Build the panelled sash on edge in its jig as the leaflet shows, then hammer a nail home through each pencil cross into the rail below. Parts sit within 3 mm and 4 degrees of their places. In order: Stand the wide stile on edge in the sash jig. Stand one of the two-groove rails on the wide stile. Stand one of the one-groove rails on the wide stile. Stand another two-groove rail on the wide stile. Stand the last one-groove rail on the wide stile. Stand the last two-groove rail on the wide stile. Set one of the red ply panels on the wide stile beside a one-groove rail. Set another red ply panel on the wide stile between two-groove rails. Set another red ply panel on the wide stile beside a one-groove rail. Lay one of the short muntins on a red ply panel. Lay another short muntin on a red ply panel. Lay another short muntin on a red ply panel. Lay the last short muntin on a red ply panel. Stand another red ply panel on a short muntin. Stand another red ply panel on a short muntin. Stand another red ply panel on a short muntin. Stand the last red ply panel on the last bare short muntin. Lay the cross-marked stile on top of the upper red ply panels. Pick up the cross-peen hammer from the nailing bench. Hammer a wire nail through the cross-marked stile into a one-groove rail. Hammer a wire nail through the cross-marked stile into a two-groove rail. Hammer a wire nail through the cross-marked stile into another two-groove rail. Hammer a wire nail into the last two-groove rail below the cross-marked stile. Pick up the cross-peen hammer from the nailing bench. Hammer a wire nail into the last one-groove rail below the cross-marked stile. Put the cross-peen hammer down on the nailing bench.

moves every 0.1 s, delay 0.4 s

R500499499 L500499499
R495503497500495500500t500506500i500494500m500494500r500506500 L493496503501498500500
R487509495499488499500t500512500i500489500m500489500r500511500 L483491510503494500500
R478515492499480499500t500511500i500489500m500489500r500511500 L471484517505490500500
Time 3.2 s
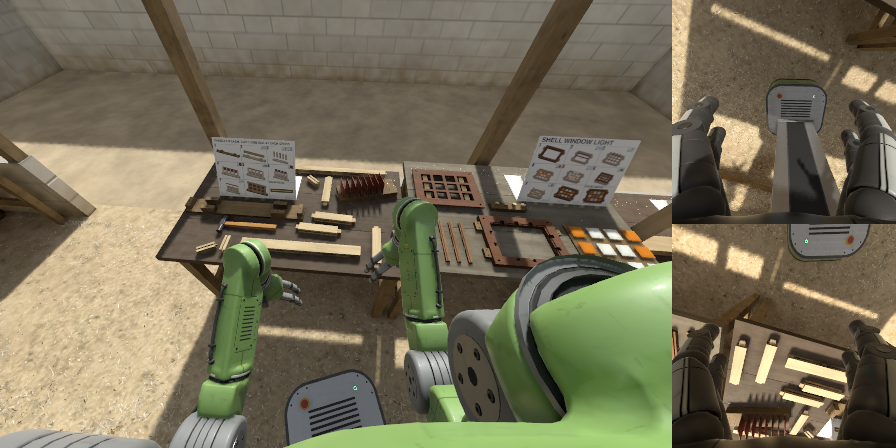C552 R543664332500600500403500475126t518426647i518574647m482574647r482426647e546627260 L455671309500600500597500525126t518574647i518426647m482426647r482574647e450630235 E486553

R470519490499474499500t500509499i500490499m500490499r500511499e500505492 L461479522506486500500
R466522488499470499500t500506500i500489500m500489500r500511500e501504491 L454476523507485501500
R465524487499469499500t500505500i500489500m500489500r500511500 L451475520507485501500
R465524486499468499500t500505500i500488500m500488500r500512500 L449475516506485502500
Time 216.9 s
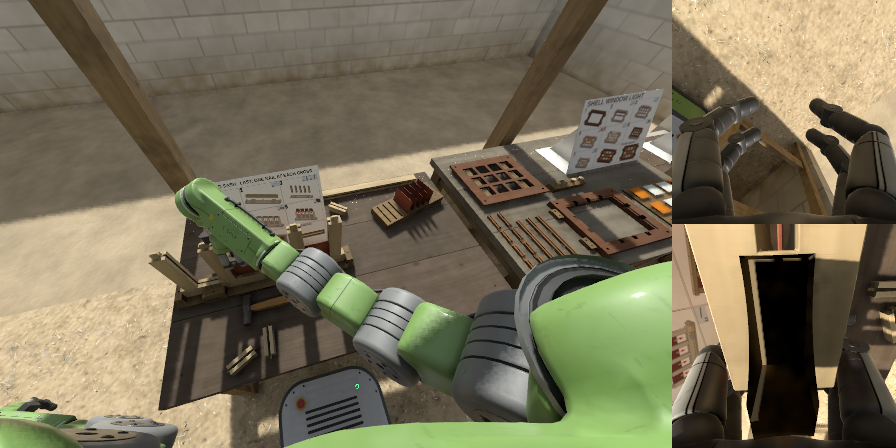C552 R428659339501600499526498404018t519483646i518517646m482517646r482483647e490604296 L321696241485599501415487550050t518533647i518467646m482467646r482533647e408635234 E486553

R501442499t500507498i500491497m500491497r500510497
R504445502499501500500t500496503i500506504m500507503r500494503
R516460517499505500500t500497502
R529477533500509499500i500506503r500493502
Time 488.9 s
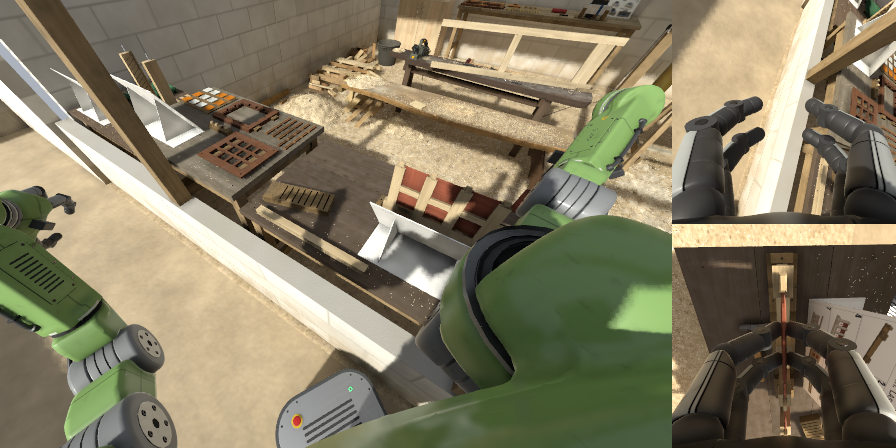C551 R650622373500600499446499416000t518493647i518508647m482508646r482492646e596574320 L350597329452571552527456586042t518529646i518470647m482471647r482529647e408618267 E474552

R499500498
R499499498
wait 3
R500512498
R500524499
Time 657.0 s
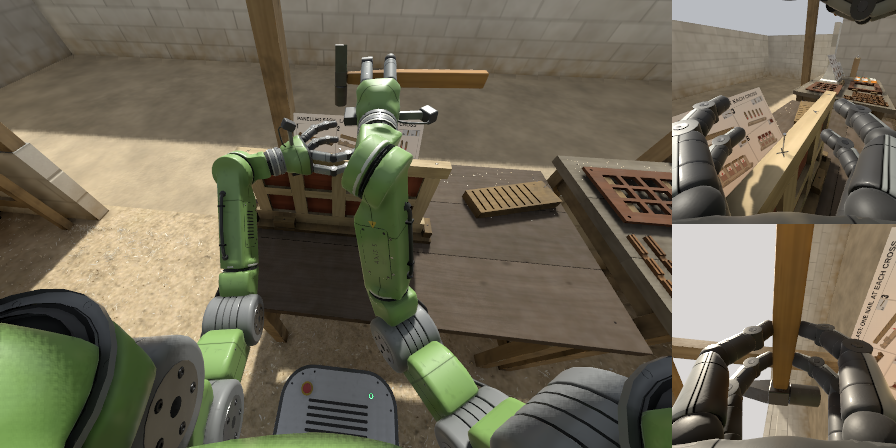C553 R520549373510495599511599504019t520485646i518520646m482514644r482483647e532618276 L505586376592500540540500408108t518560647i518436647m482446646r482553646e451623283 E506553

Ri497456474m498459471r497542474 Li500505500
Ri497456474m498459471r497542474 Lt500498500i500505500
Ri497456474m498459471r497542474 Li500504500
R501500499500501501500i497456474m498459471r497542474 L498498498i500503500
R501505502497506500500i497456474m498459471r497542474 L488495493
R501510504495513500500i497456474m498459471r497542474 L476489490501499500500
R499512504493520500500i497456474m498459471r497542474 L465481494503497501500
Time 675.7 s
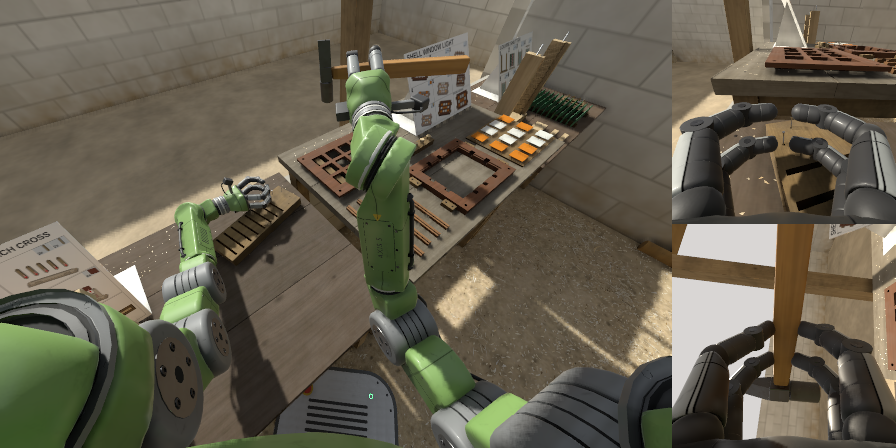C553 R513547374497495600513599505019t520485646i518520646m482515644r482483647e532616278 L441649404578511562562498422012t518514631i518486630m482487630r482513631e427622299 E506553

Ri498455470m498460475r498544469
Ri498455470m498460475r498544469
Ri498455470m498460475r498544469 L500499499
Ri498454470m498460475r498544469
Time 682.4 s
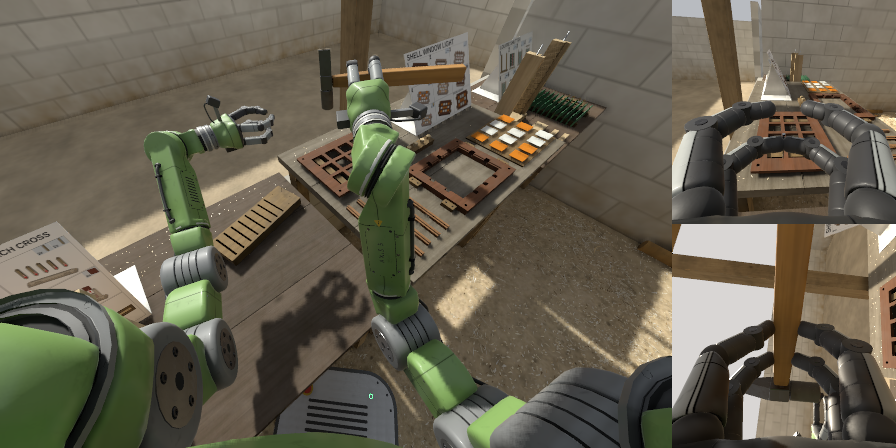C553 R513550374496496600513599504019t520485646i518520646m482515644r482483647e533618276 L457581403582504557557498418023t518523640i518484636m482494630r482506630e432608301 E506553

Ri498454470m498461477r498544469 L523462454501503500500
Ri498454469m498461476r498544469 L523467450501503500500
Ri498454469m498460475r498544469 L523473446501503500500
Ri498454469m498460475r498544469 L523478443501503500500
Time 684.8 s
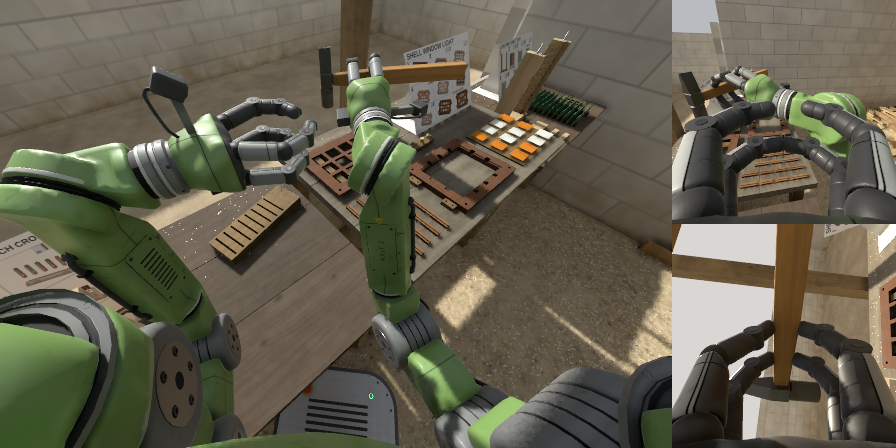C553 R513549375496496600513599504019t520485646i518520646m482515644r482483647e533617277 L491544321587502549549501413023t518523640i518484636m482494630r482506630e445616269 E506553

Ri498454469m498460475r498544469 B499501501
Ri498454469m498460476r498544469 B497504505
Ri498454469m498460476r498544469 B492510511
Rt499529484i498454469m498460475r498544469 L498499497 B485517519
Ri498454469m498460475r498544469 B479524527
Ri498454469m498460476r498544469 B474530534
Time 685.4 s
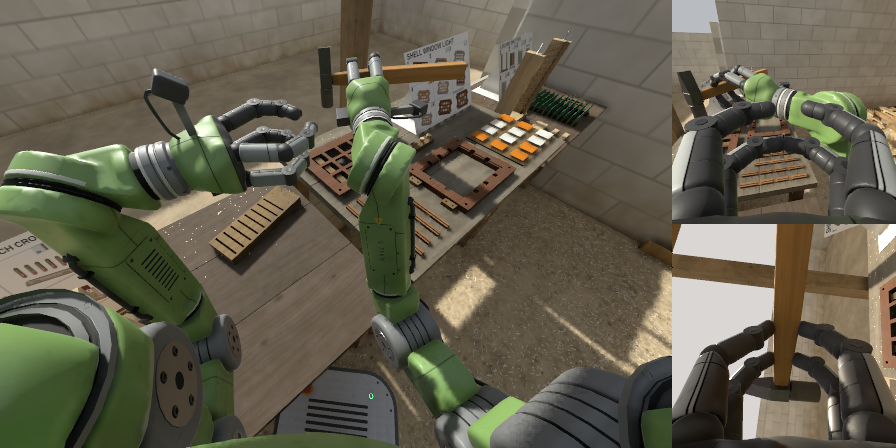C553 R513549374496496600513599504019t520485646i518520646m482515644r482483647e532617276 L491544321587502549549501413023t518523640i518484636m482494630r482506630e444616268 E506553

Ri498454469m498461476r498544469 B469535540
Ri498454469m498461476r498544469 B463540547
Ri498454469m498460476r498544469 B459544552
Ri498454469m498460475r498544469 B456547556
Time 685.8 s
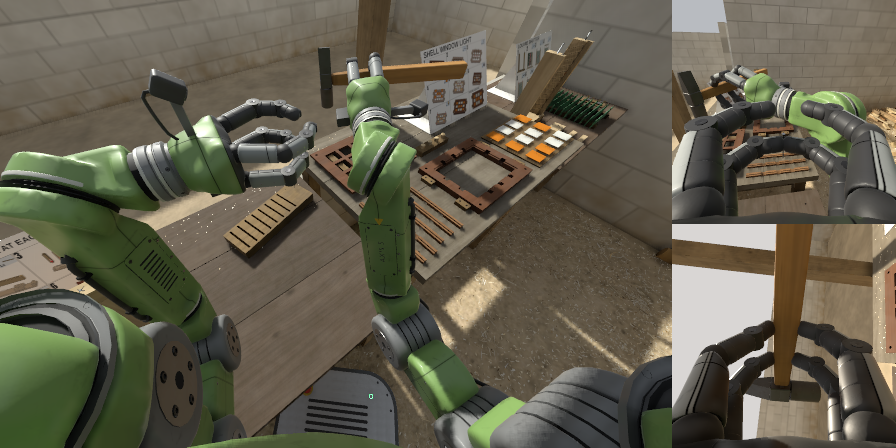C553 R513549374496496600513599504019t520485646i518520646m482515644r482483647e529617275 L490544320587502549549501413023t518523640i518484636m482494630r482506630e441616266 E506553

Ri498454469m498460476r498544469 B454550559
Ri498454469m498461476r498544469 B451553563
Ri498454469m498461476r498544469 B449554564
Ri498454469m498460476r498544469 B448555565
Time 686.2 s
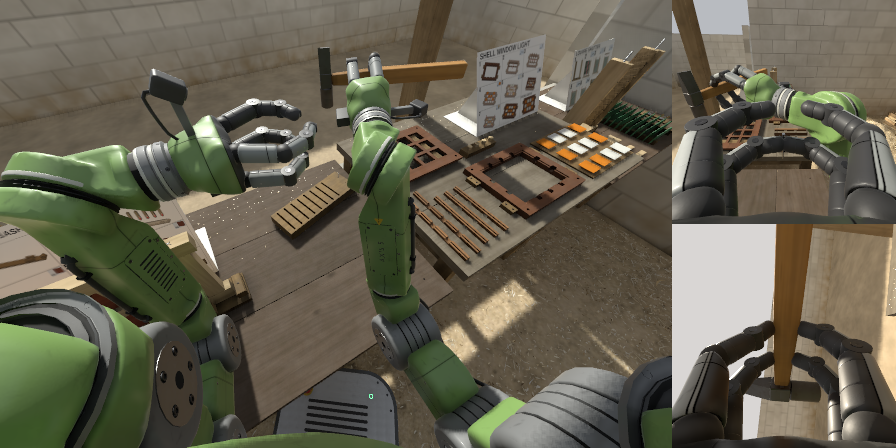C553 R513549374496496600513599504019t520485646i518520646m482515644r482483647e529617275 L490544320587502549549501413023t518523640i518484636m482494630r482506630e441616265 E506553

Ri498454469m498460476r498544469 B449554565
Ri498454469m498460476r498544469 B450553564
Ri498454469m498460476r498544469 B451552562
Ri498454469m498460476r498544469 B454550559
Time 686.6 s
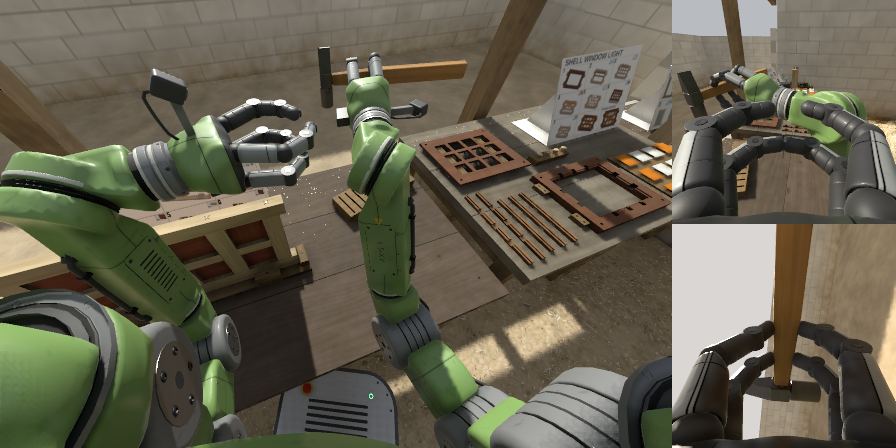C553 R513549374496497600513599504019t520485646i518520646m482515644r482483647e529617274 L490544321587502549549501413023t518523640i518484636m482494630r482506630e441616264 E506553

Ri498454469m498460476r498544469 B457547555
Ri498454469m498460476r498544469 B461543550
Ri498454469m498460476r498544469 B465538545
Ri498454469m498460476r498544469 B470533539
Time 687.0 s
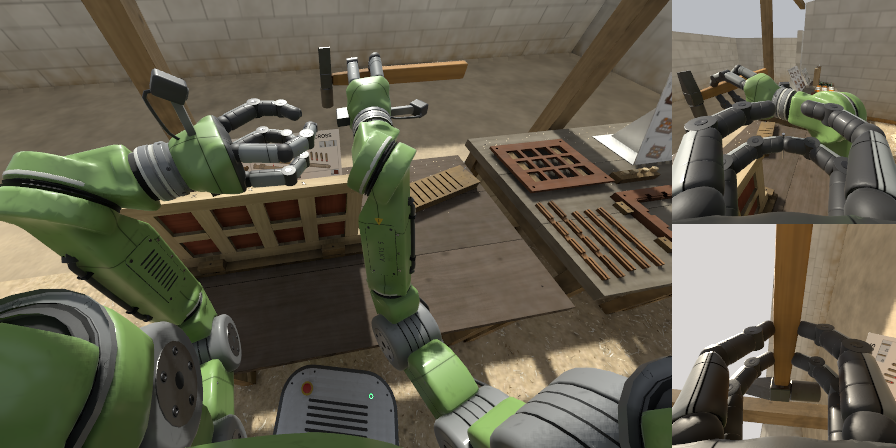C553 R513549374496496600513599504019t520485646i518520646m482515644r482483647e530617275 L491544321587501549549501413023t518523640i518484636m482494630r482506630e442616266 E506553

Ri498454469m498460476r498544469 B475528532
Ri498454469m498460476r498544469 B481522525
Ri498454469m498460476r498544469 B487515518
Ri498454469m498460476r498544469 B493509510
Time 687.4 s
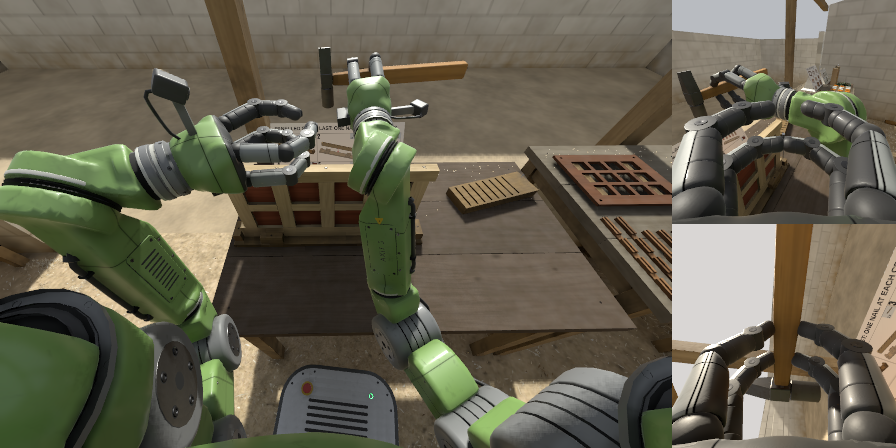C553 R513549375496496600513599504019t520485646i518520646m482515644r482483647e532617276 L491544321587501549549501413023t518523640i518484636m482494630r482506630e444616267 E506553

Ri498454469m498460476r498544469
Ri498454469m498460476r498544469
Ri498454469m498460476r498544469
Ri498454469m498460475r498544469
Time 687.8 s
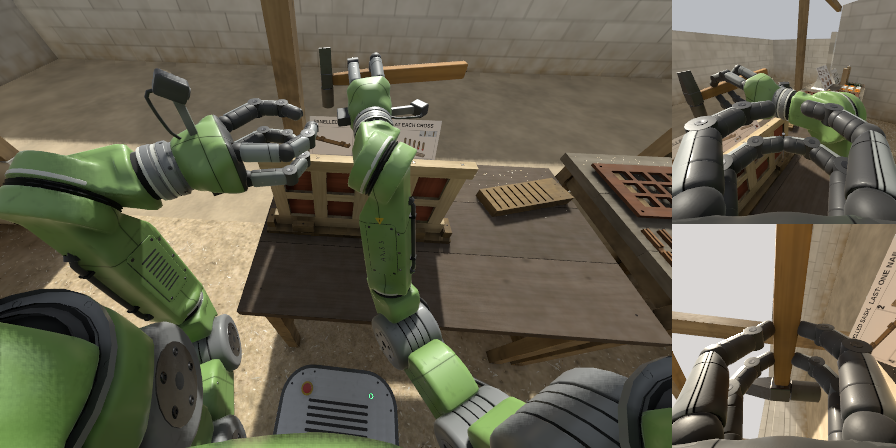C552 R513549375496496600513599504019t520485646i518520646m482515644r482483647e534617277 L491544321587501549549501413023t518523640i518484636m482494630r482506630e446616269 E506553

Ri498454469m498460475r498544469
Ri498454469m498460476r498544469
Ri498454469m498460476r498544469
Ri498454469m498460475r498544469
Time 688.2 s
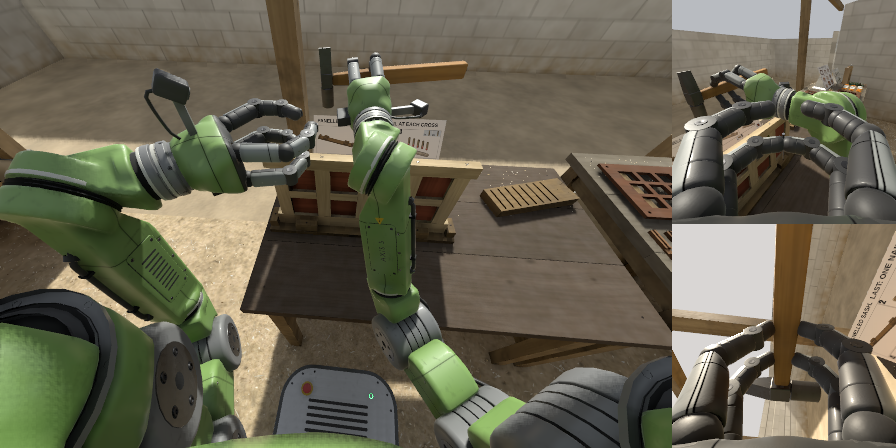C553 R513549375496497600513599504019t520485646i518520646m482515644r482483647e532617276 L491544321587502549549501413023t518523640i518484636m482494630r482506630e444616269 E506553

Ri498454469m498460475r498544469
Ri498454469m498460476r498544469
R500498498i498454469m498460476r498544469 L500500499
R495498499i498454469m498460475r498544469 L498504509
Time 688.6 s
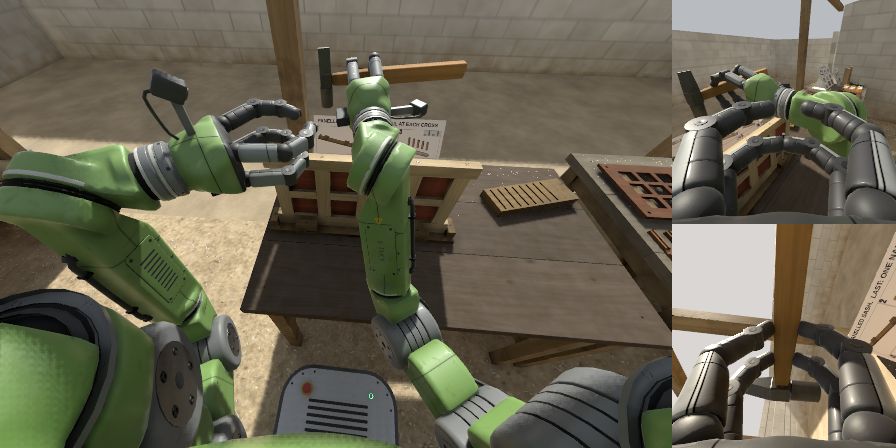C553 R513549374496496600513599504019t520485646i518520646m482515644r482483647e533617277 L490544321587501549549501413023t518523640i518484636m482494630r482506630e445616269 E506553

R491498500501499501500i498454469m498460475r498544469 L496509522500500499500
R492498500i498454469m498460475r498544469 L494516535501500498500
Ri498454469m498460475r498544469 L493521544501500498500
Ri498454469m498460476r498544469 L494525547
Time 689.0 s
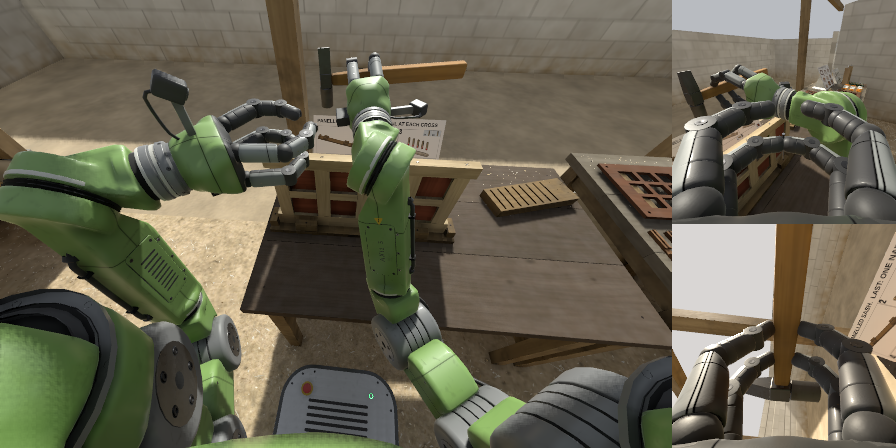C553 R512549375496496600513599504019t520485646i518520646m482515644r482483647e532617277 L490544322587502549549501413023t518523640i518484636m482494630r482506630e445616269 E506553

Ri498454469m498460476r498544469 L496527547
Ri498454469m498460475r498544469 L498530546500499499500
Ri498454469m498460475r498544469 L500532546500498500500
Ri498454469m498460476r498544469 L502534544
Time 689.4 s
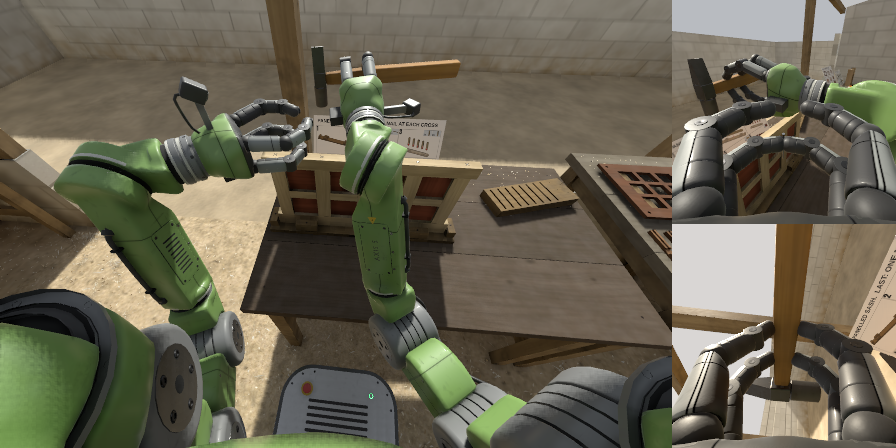C553 R510549375495496600513599505019t520485646i518520646m482515644r482483647e532617277 L488553339588499548548501412023t518523640i518484636m482494630r482506630e445619273 E506553

Ri498454469m498460476r498544469 L504535542500498501500
Ri498454469m498460476r498544469 L506536539500498502500
Ri498454469m498460475r498544469 L509534534500498503500
Ri498454469m498460475r498544469 L513525525
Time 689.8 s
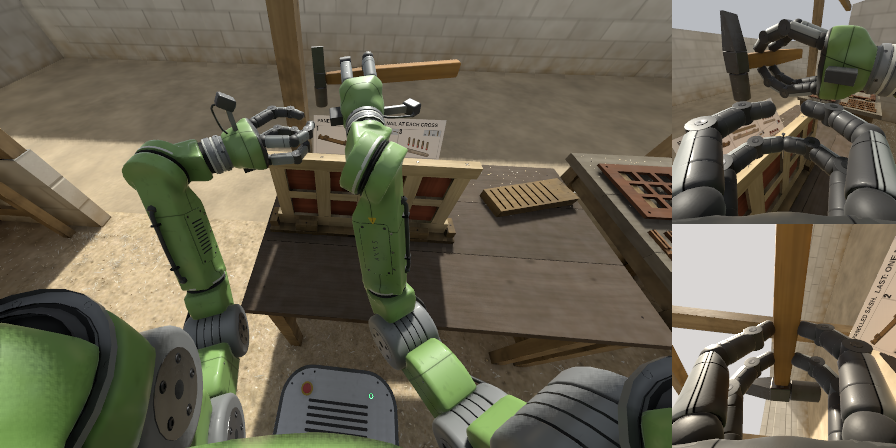C553 R510549375495496600513599505019t520485646i518520646m482515644r482483647e532617277 L487566359587499549549500413023t518523640i518484636m482494630r482506630e446622277 E506553

Ri498454469m498460476r498544469 L516515516
Ri498454469m498460476r498544469 L512506507
Ri498454469m498460475r498544469
Ri498454469m498460475r498544469 L501499498
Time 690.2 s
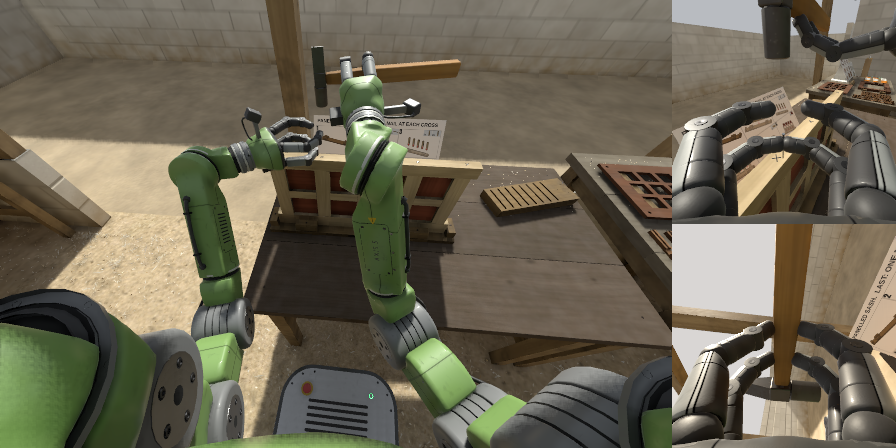C553 R510549375495496600513599505019t520485646i518520646m482515644r482483647e532617277 L490579373587502550550502413023t518523640i518484636m482494630r482506630e447624281 E506553

Ri498454469m498460476r498544469
Ri498454469m497460476r498544469
Ri498454469m497460476r498544469
R501499499i498454469m497460475r498544469
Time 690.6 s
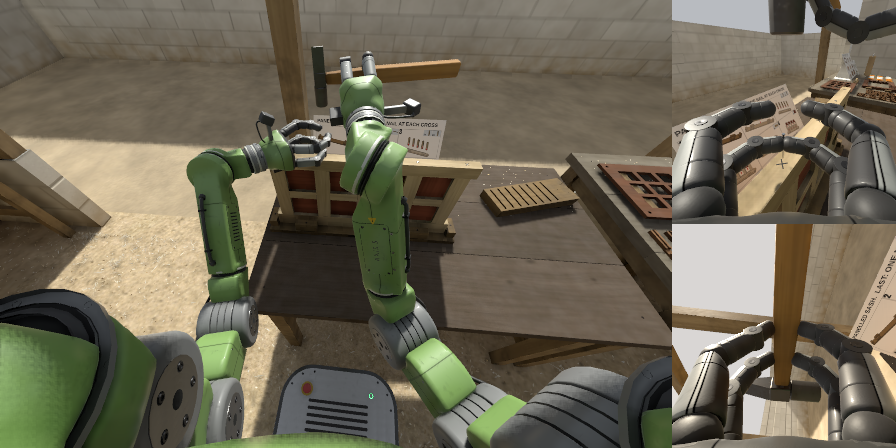C553 R510549374495496600513599505019t520485646i518520646m482515644r482483647e532617277 L493581376586502550550502414023t518523640i518484636m482494630r482506630e448625282 E506553

R501499500i498454469m497460475r498544469 L500498499
Ri498454469m497460476r498544469
Ri498454469m497460476r497544469
Ri498454469m497460476r497544469
Ri498454469m497460475r497544469 L501499499
R500498497500500501500i498454469m497460475r497544469 L501500499
